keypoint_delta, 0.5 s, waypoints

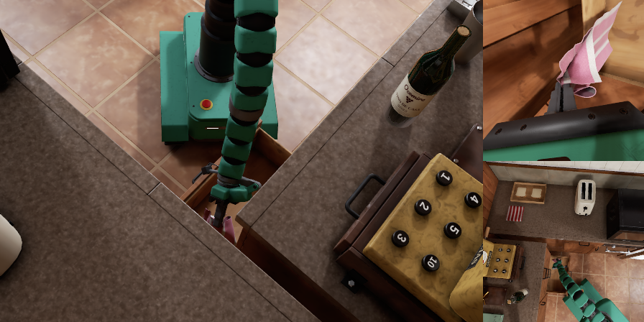R 97 1424 461, -17 68 -72, 48 69 54, 3. Camera 1874, 11 90 42, 99 -12 0

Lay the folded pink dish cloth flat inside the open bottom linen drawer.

R499522501502504503499498498
